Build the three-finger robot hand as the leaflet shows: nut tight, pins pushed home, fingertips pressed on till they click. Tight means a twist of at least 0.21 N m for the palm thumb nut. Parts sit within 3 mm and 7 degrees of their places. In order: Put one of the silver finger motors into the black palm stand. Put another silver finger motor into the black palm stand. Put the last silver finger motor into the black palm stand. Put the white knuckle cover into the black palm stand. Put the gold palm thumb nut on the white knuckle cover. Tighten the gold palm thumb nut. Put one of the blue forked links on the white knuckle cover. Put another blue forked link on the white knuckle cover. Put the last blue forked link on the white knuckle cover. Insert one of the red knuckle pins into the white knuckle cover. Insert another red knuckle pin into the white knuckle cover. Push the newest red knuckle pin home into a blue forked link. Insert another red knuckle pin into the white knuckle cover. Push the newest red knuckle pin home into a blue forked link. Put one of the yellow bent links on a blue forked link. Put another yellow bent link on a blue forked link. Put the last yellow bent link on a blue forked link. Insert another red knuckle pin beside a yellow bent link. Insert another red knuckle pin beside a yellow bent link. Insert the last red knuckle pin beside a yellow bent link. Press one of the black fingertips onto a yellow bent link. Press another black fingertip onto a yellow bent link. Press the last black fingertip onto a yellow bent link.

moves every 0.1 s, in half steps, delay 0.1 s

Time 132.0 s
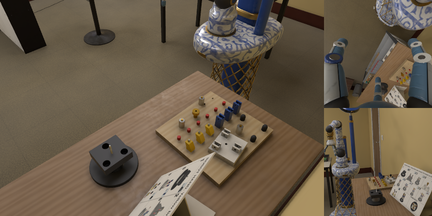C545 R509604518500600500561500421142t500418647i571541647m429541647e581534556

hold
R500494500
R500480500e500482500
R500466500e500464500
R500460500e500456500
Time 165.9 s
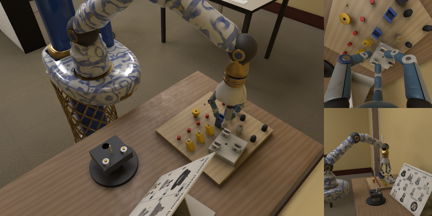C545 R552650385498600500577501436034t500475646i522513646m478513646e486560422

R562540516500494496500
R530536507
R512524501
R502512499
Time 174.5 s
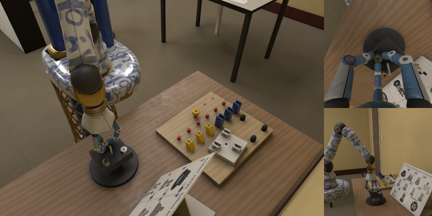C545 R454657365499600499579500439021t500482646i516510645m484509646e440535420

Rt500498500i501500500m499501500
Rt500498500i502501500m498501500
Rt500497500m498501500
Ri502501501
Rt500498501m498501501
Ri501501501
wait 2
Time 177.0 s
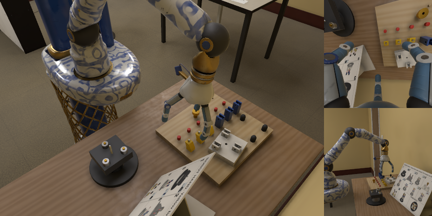C545 R521636370484598494598517507121t500431646i559534646m441534646e469547418

R619538506503464510500
R608552506504468507500
R589562505503474505500
R555564502501482502500
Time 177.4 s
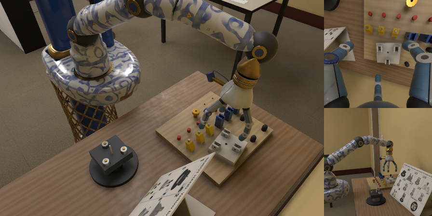C545 R546644372478597493592523532121t500431646i559534646m441534646e489570415

R525558501
R506538499497498499500
R501520497
R501508497
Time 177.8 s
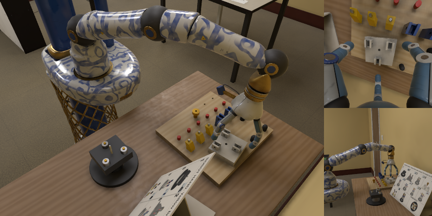C545 R554656373477597491588525540121t500431646i559534646m441534646e496585415

hold
hold
hold
hold
R498506501
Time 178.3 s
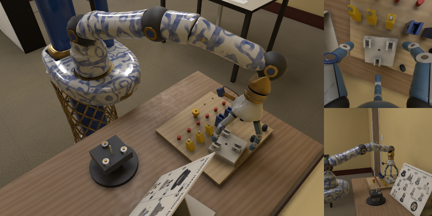C545 R554657372477597491588525540121t500431646i559534646m441534646e496585415

R497514499
R497522499
R497532499
R498538501
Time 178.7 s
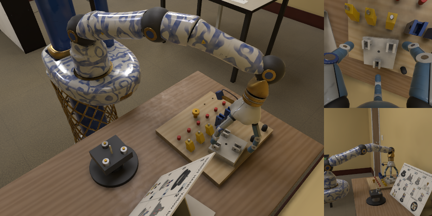C545 R553661372477597491588525540121t500431646i559534646m441534646e496585414

R500538500
R500528500
R500518500
R500510500
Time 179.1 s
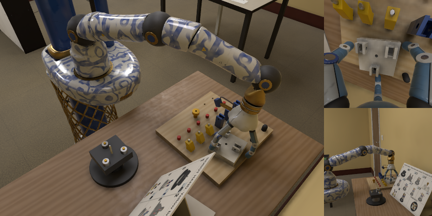C545 R553668372477597491588525540121t500431646i559534646m441534646e497588414

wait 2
Rt500505500i497498500m503498500
Rt500510500i492496500m508496500
Rt500513500i489494500m511494500
Rt500502500i489494500m511494500
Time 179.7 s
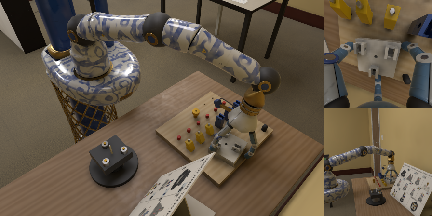C545 R553669372477597491588525540114t500436647i557533646m443533646e497589414

Rt500495500i501499500m511494500
Rm506496500
Rt500507501i490493501m508496500
Rt500517500i478487499m517490498
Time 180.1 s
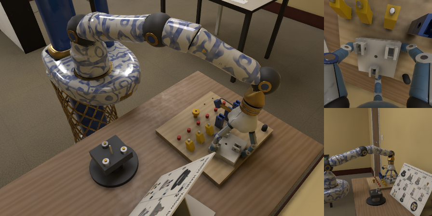C545 R553669372477597491588525540106t500434646i554532646m454527646e497589414

R500498500t500524500i469482497m525485495
R500494500i471482497
R498490501i473481497m523487495
R498482501500500500500i475480497
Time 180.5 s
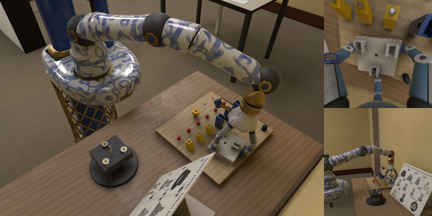C545 R554668372477597491588525540096t500438647i549532647m458524647e497589414

R500478500i476479496m519490496
R500480500
R500484500
R500490500i476477496m519490496
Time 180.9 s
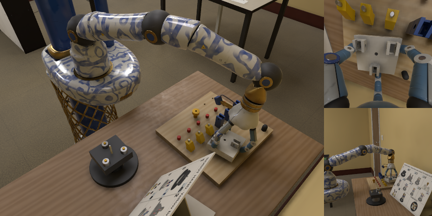C545 R553665372477597491588524540094t500439647i549532647m461523646e496587414

hold
R500498500
hold
R500496500i476477496m518491496
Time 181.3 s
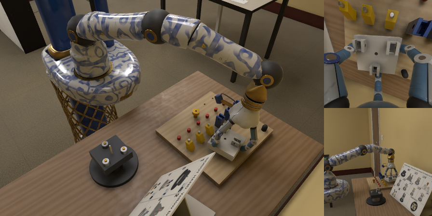C545 R554664372477597491588524540094t500439647i550531647m461523646e496586414

R500492500
R498482501500502500500i477476496
R488462499499508498500
R475446499496520496500
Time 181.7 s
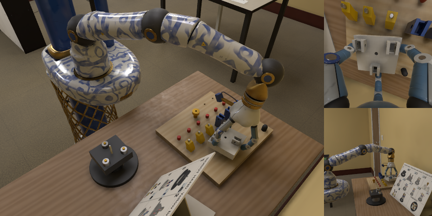C545 R553661372477597491589524539094t500439647i550531647m462523646e496586414

R449436496491544491500
R428436494488566486500
R414444494489578483500
R411456493490580485500i477476496m516490496
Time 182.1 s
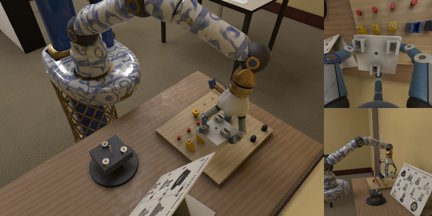C545 R542649371483598491598518502094t500439647i551530647m463524647e487567415

R411464493491582487500
R414468494493582486500
R414472494495582485500
R411474493496580487500m514490497
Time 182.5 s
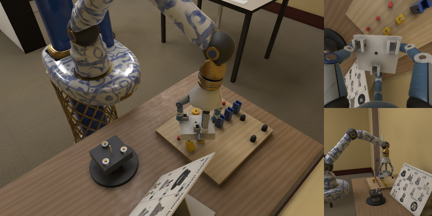C545 R523642370490599494582504443094t500439647i552530647m463523647e472549420

R414478494498580487500
R414480494500580487500
R413484492500582487500
R413484492503582487500
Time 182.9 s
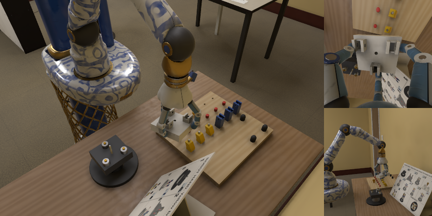C545 R504637368498600496535496406094t500439647i551530647m463523647e460539425

R414486494505582488500
R414488494505580488500
R414490494506580490500
R414492494508580489500
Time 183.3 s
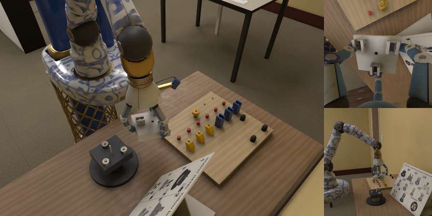C545 R486635366506600498473499404094t500439647i551530647m463523647e450533430

R414496494511580490500t501520500i476476496m513491497
R414498494511580490500
R414502494513580491500
R417506495513578491500
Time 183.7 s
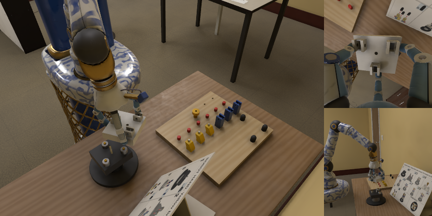C545 R468634364513599500423510437094t500439647i551530647m463523647e443530432

R432520494513562494500
R451530495509544496500t501520500m512491497
R474526497504524498500
R491518500
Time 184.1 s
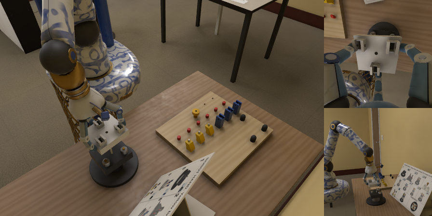C545 R455639363518598501405518475094t500439647i551530647m463523647e440531430

hold
hold
R500498500500500500500t501520500i477476496m511491498
hold
hold
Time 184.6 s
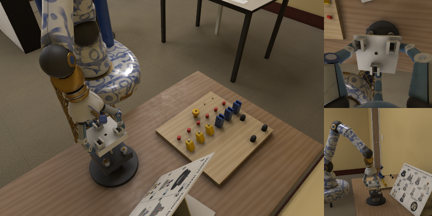C545 R454641363518598501404518476094t500439647i551530647m462523647e440531428

hold
R502500499
R503502496
R504504494500502500500t501520500i477475496m510492498
R505506493
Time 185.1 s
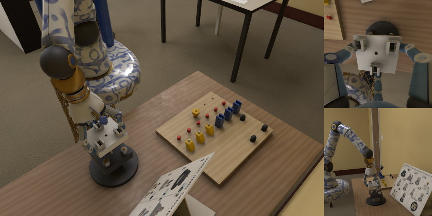C545 R455642363518598501404518476094t500439647i551530647m462523647e441532428

R505506493
R504506494499502498500
R504506494
R502506495500502500500
